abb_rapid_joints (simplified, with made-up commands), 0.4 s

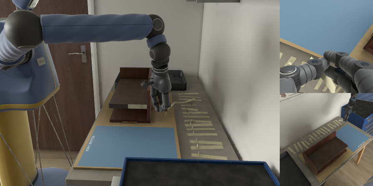R joints 120 52 -119 86 -76 30 7, 836 -434 210, 4 27 -96, -47 86 22, 0, tips 0 -5 176, 15 4 178, -15 4 177. Torso joints 610. Base. Camera 815 -1462 649, -6 94 -34, 100 7 0
MoveAbsJ [120.1,52.2,-118.5,86.0,-75.8,29.7,7.0], v10, fine, tool0;
g_MoveTo 0.0;
Set_thumb [0.0,-5.3,175.7];
Set_index [15.2,4.1,177.6];
Set_middle [-15.2,4.4,177.3];
Set_torso [609.7];
Set_base [0.0,0.0,0.0];

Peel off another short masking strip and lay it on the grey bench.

MoveAbsJ [117.2,47.6,-121.4,73.9,-74.8,30.3,27.8], v200, fine, tool0;
Set_thumb [0.0,1.8,172.6];
Set_index [15.2,-2.1,174.7];
Set_middle [-15.2,-0.9,175.1];
